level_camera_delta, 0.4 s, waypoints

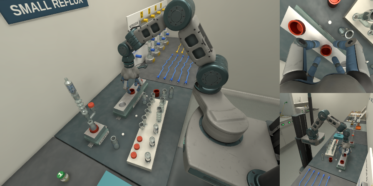R -86 504 632, 0 100 0, -48 0 -88, 62, tips 0 -41 157, 41 0 157, 0 40 157, -40 0 157. Base. Camera 604, -5 66 75, 100 7 0

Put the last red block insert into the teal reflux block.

R599488514500551500501t500500501i501500500m500501500r499500500
